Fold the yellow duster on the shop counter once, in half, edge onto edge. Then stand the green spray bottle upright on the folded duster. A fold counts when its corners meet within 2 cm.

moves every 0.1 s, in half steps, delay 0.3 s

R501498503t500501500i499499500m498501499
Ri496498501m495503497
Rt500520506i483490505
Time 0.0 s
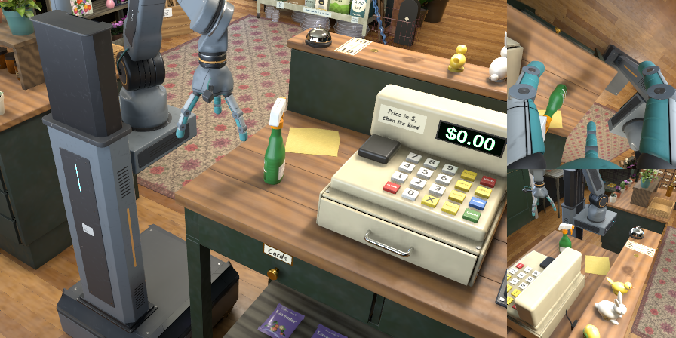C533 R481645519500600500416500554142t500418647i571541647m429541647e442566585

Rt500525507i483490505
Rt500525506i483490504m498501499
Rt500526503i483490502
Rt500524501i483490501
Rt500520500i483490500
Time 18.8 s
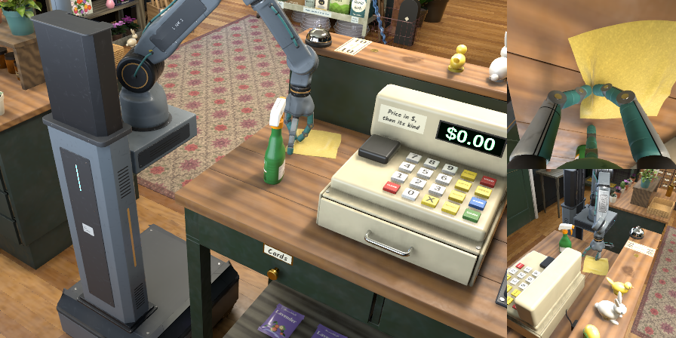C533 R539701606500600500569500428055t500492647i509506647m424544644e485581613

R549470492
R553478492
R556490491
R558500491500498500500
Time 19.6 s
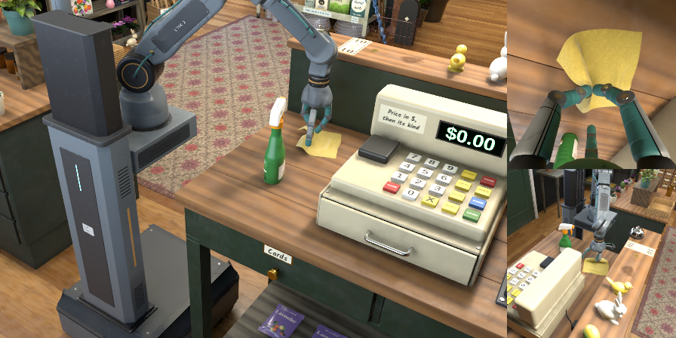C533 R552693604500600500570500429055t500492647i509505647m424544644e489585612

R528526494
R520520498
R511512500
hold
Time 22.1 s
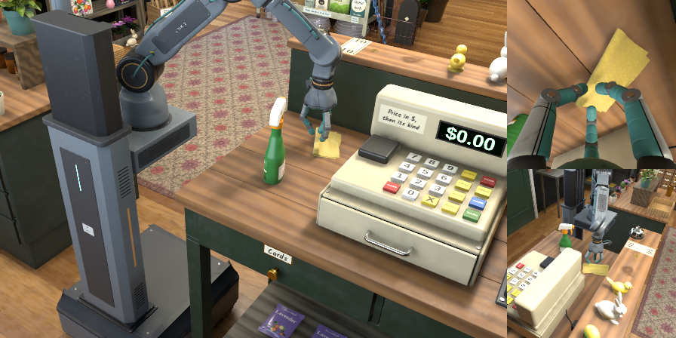C533 R553694601500600500598500481028t500485647i514508646m470518647e489586611

R532518496498500484500t500504498i494497498m505497498
R526514495496500479500t500515493i483491491m513492492
R516512498496500479500t500499500i500501500m503498500
R512508498497500481500i505503502
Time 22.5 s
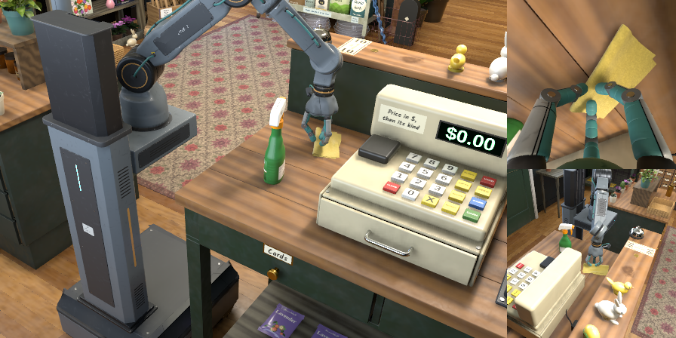C533 R556699600501600500599499483019t500485647i514508646m481511647e493589610

hold
Rt500495502
Rt500495502
hold
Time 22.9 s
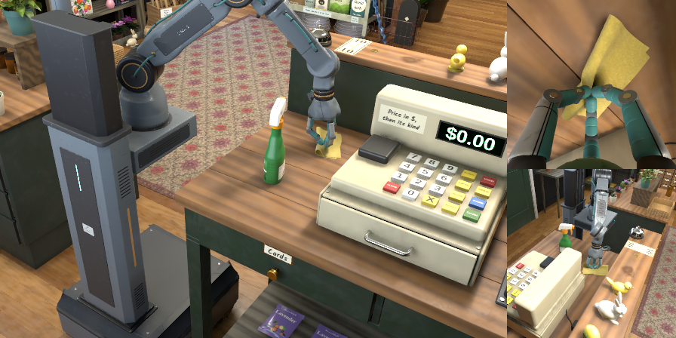C533 R560701600511599498598489483004t500490644i507505644m489506644e492589610

Rt500495503
Rt500495503
R497502501501502503500t500494503
R500504500501502507500
R500504500502504510500t500494503
R500504500501510509500t500494503
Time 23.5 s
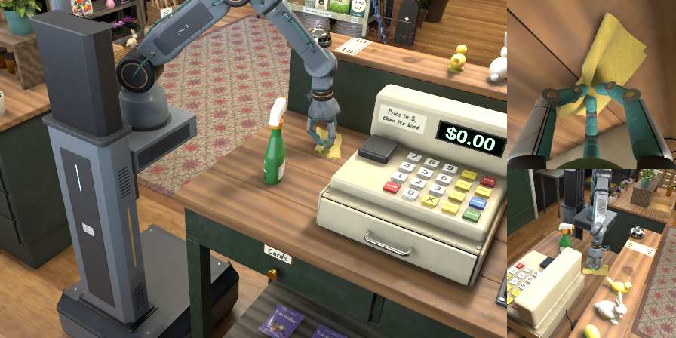C533 R561701600515599498597485484013t500487646i513508646m486508647e492588610

R498504499500514504500
R498504499499518502500t500494502
R496504498499518502500t500494502
R498504499500520500500
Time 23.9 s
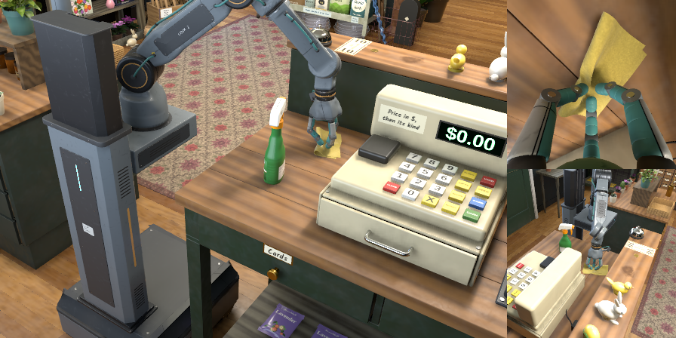C533 R561701599511599498597489480014t500485647i513508646m486508647e493590610

R498504499500516500500
hold
hold
hold
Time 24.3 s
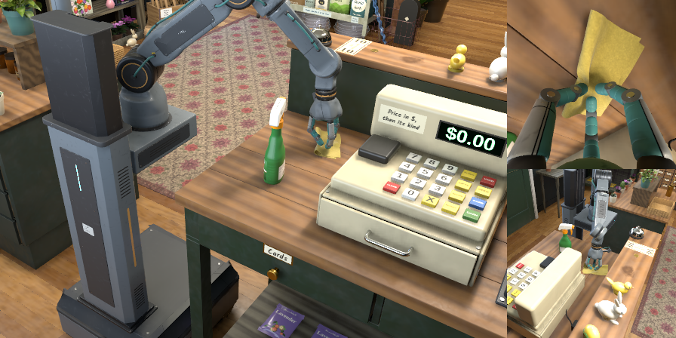C533 R561701599510599497595489470015t500485646i513508646m486508647e493590610

hold
R497498501
R496490500501500503500
R490480502502498505500
R485470505501494507500
R480466507502492510500t500501500
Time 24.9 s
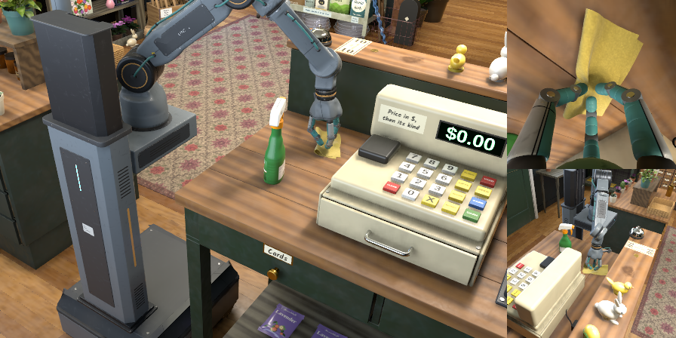C533 R561701599510599496594489467015t500484647i513508646m486508647e493590610

R477466508504490512500t500504498
R478472506505490513500
R481478505504492510500t500503498
R488486504501494507500
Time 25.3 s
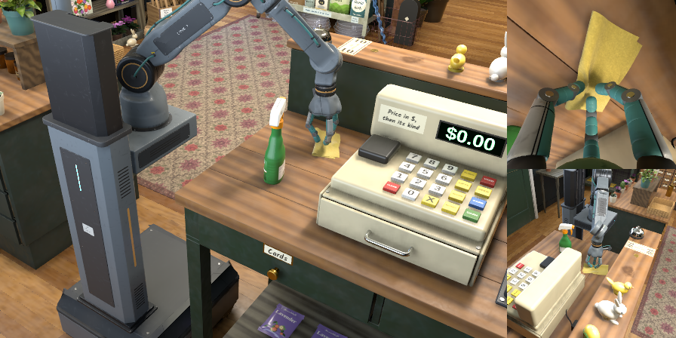C533 R559698600507600498595493470018t500480648i513508646m486508647e492588611

Rt500501500
hold
hold
hold
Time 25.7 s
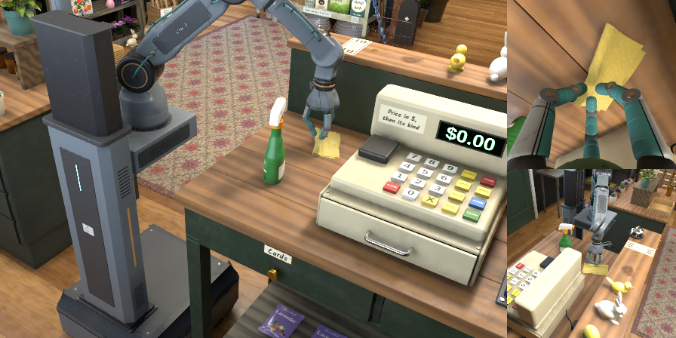C533 R555694600501600500597499474015t500484646i513508646m486508647e490587610

R498480495500504500500t500494500i506503500m495503500
R496458490500510500500t500482500i516509500m484509500
R494430478503520499500t500472500i525515500m475515500
R490410468503528497500t500466500i532518500m468519500
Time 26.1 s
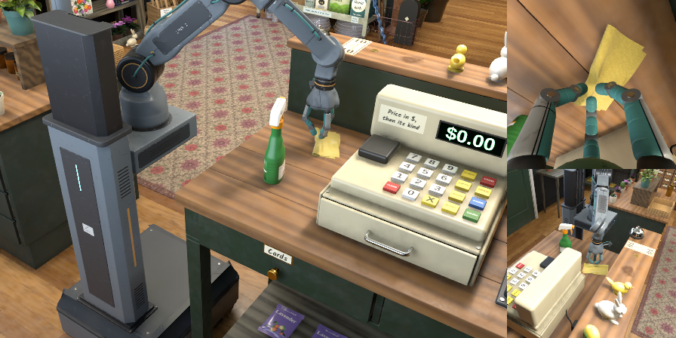C533 R555694600500600500597500475015t500484647i513508646m486508647e490587611

R486394455503536497500t500474500
R480386449502542496500
R476384443502544496500i506504500
R473384439502544494500
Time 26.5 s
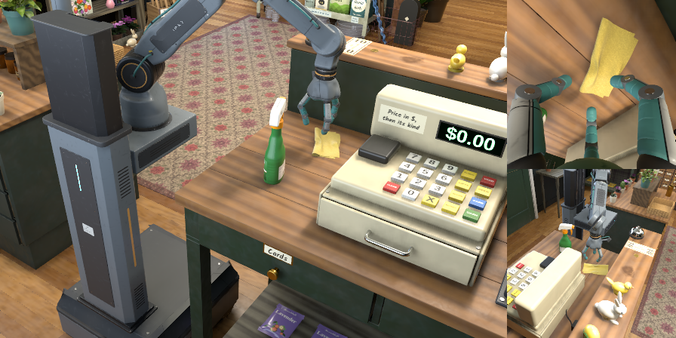C533 R554684597501600501594500466065t500458647i535520647m465520647e486583609

R468386435502544494500i501501500
R463388433502546496500t500499500
R456394430502546496500
R449400429502546496500
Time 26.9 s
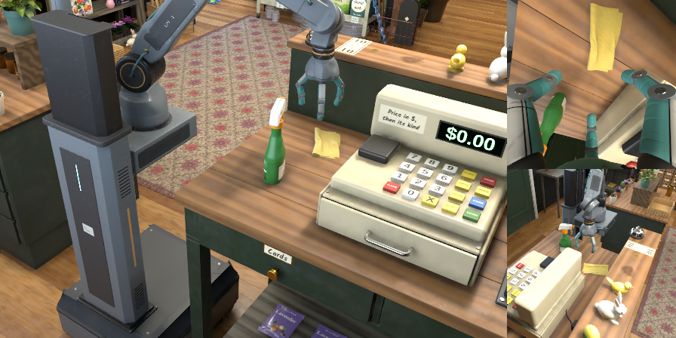C533 R551663587504600502581498441098t500443647i550529647m451529647e477576606

R438410425500544496500
R428420423500544496500
R416440422500544496500
R408462425500544496500
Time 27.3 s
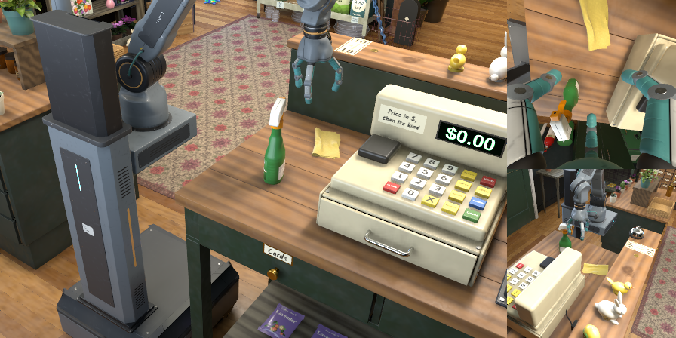C533 R543645575507600501563496422099t500442647i550529647m451529647e468571603

R409490437499540497500
R420510452497534497500
R443522470498524499500
R461522484498516499500
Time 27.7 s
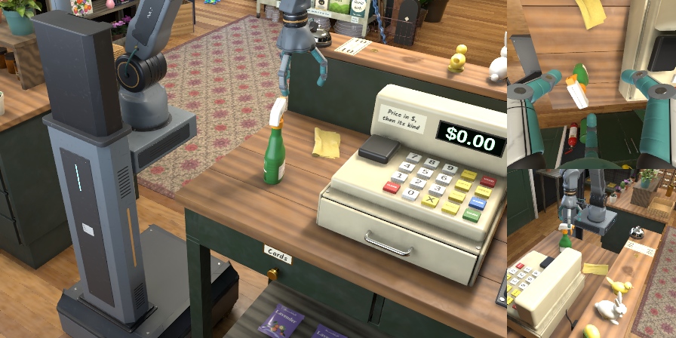C533 R530636561511599499541495409099t500442647i550529647m451529647e457565601

R481516494
hold
R497502501500502500500
hold
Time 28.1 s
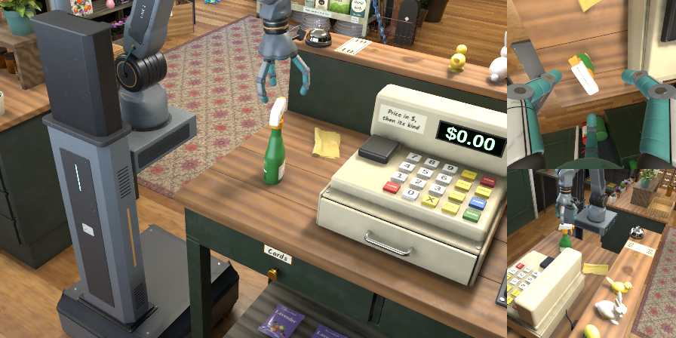C533 R520639556512599497527494404099t500442647i550529647m451529647e449563601

hold
hold
hold
R502500501
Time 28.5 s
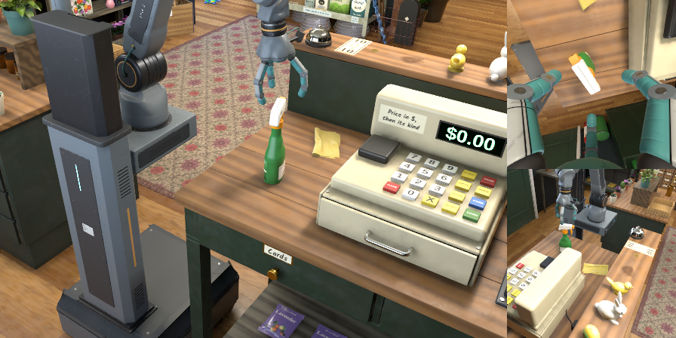C533 R519640556512599497526494404099t500442647i550529647m451529647e449562601

hold
hold
R501498503
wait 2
R499510502
R501524503
R501542503
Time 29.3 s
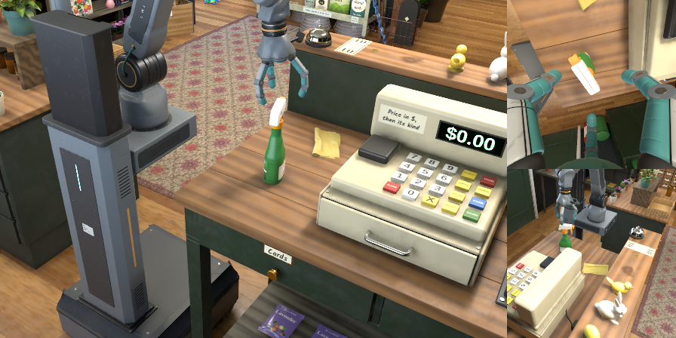C533 R520640556512599497526494404099t500442647i550529647m451529647e449563601

R502554501
R499566502
R499574502
R499578502
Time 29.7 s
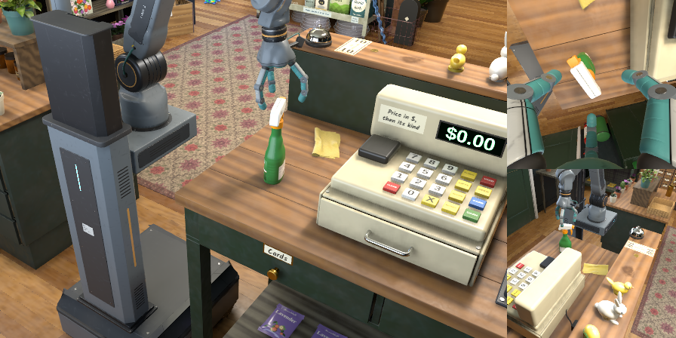C533 R520645556511599497526494404099t500442647i550529647m451529647e450563601

R499574502
R499564502
R499552502
R499538502
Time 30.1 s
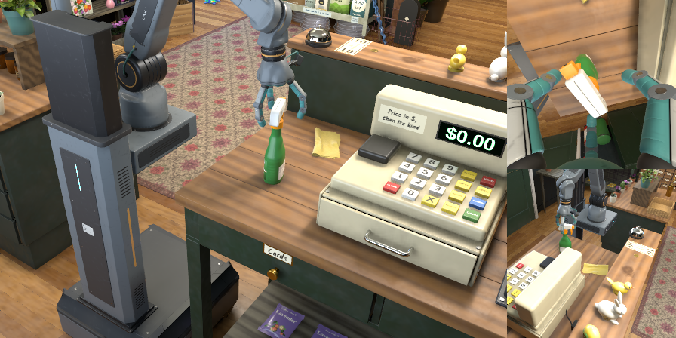C533 R520657556511599497526494404099t500442647i550529647m451529647e452564599

R499526502
hold
hold
hold
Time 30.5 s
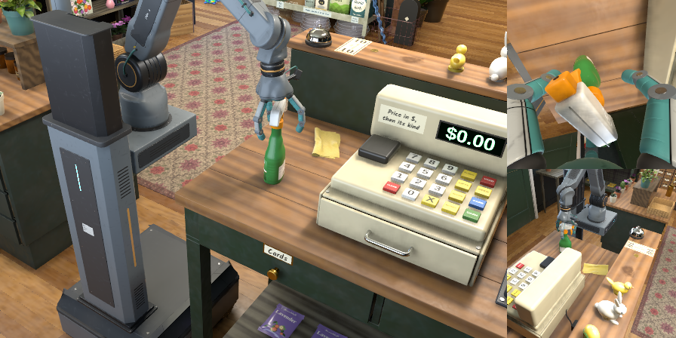C533 R520666556512599497526494404099t500442647i550529647m451529647e455566597

hold
Rt500512500i490494500m510494500
hold
Ri490494500m510494500
Rt500508500i490494500m510494500
Rt500511500i490494500m510494500
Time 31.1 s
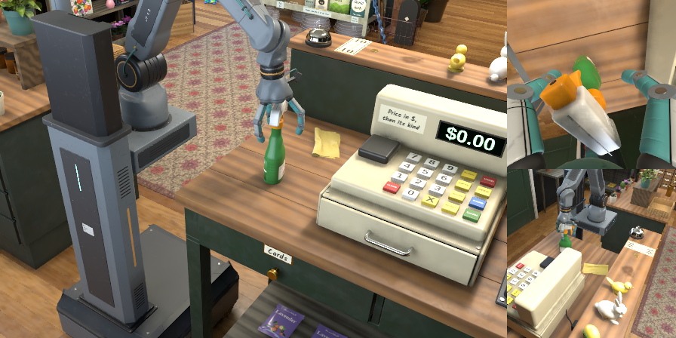C533 R520667556512599497526494404096t500444647i549528647m452528647e456566597

Rt500512500i490494500m510494500
Rt500513500i489494500m511494500
Rt500513500i489494500m511494500
Rt500513500i489494500m511494500
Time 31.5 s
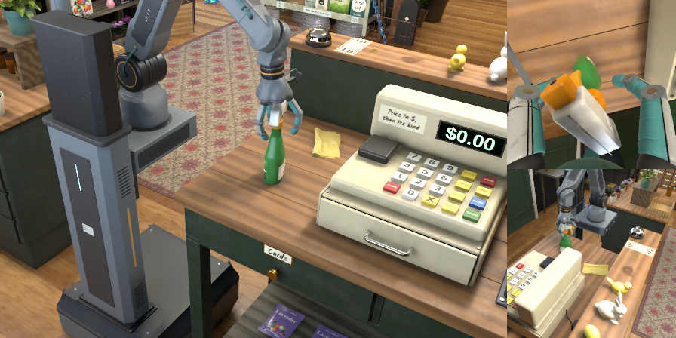C533 R520667556512599497526494404067t500458647i536521647m465520647e456566597

Rt500513500i489494500m511494500
Ri489494500m511494500
Rt500506500i495497500m505497500
Rt500503499i499499499m502498499
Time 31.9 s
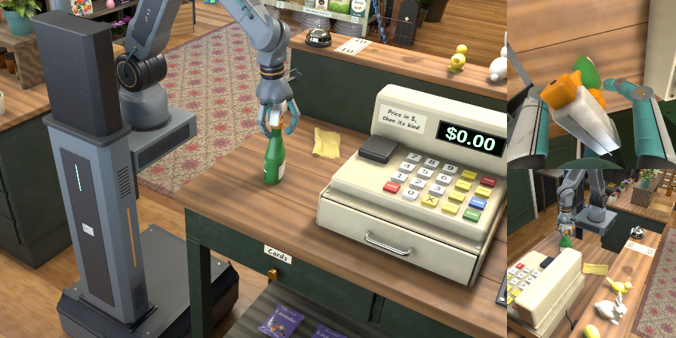C533 R520667556512599497526494404037t500474647i524514647m477514647e456566597

R502500501t500511495i490494494m511493493
Rt500518491i481489489m520488488
Rt500520489i478487486m523486485
Rt500519490i479488487m522486486
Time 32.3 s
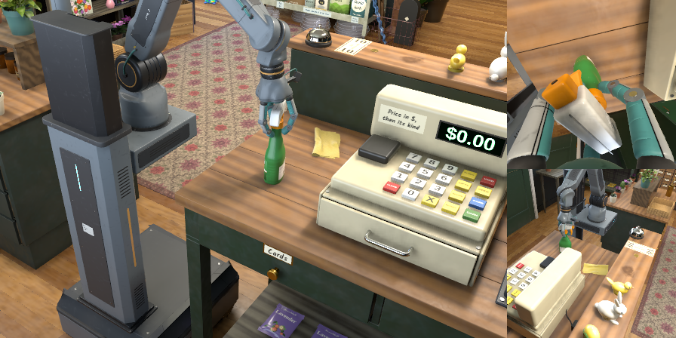C533 R520667556512599497526494404025t500480648i518510647m482511648e456566597

Rt500516493i482490490m519487489
R499494502t500516492
R499490502m520487488
R499482502
R499474502t500518490i479488487m522486486
R499472502t500520489i477487485m525484484
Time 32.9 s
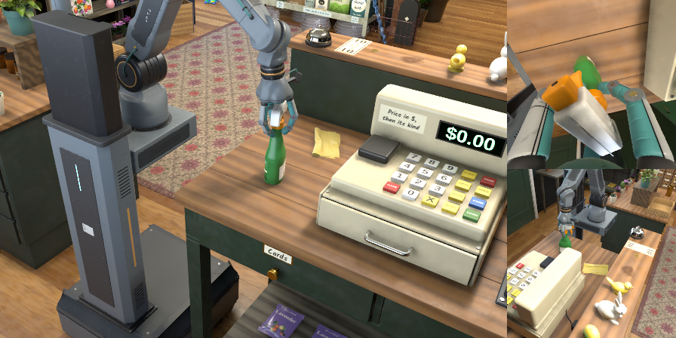C533 R520667556511599497526494404022t500482647i516510646m483511647e456566596

R499470502t500522488i474485483m527483482
R500476500
hold
R499492502
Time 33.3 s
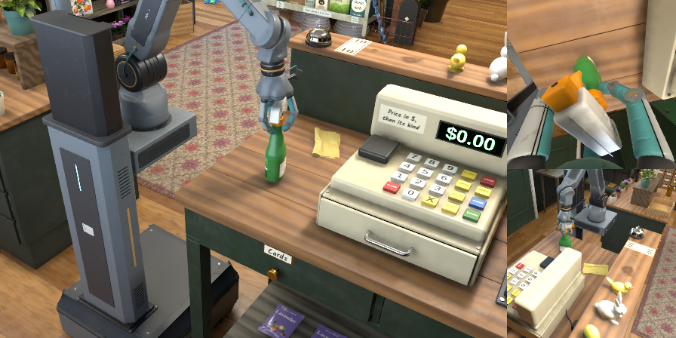C533 R520664556512599497526494404022t500482647i516510646m483511647e455566597

hold
hold
hold
R508494512500498500500
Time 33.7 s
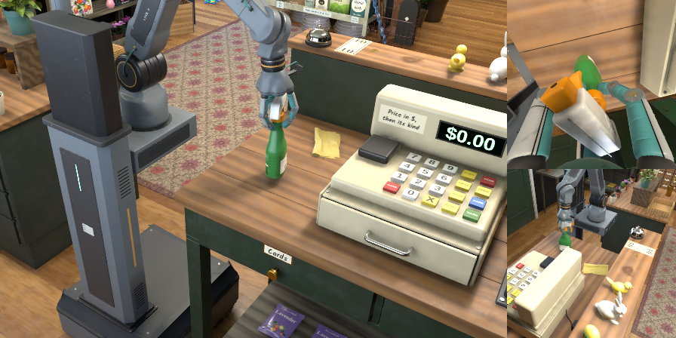C533 R520662555512599497526494404021t500482647i516510646m483511647e454565598

R519494523
R532494537500496500500
R543496548
R554496559498496499500
R562494569498494499500
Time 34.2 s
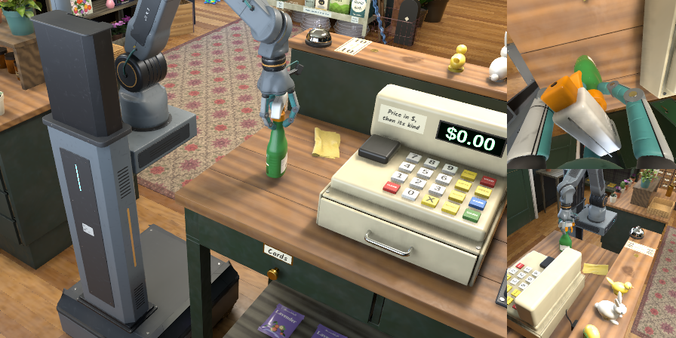C533 R521662557511599497527494404021t500482647i516510646m483511647e455565598

R571494579500494500500
R579494587501494498500
R582494590501494498500
R583494593501492498500
